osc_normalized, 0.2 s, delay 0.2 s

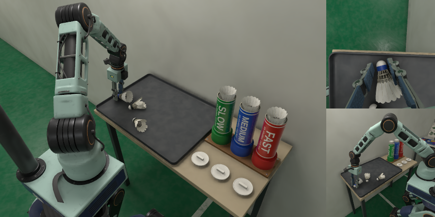R 497 319 36, -3 19 -98, 99 14 0, 38. Camera -214 -517 845, 60 46 -66, 56 -82 -6

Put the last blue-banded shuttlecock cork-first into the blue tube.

[0.002, 0.002, -0.006, 0.000, 0.000, 0.000, 0.45]
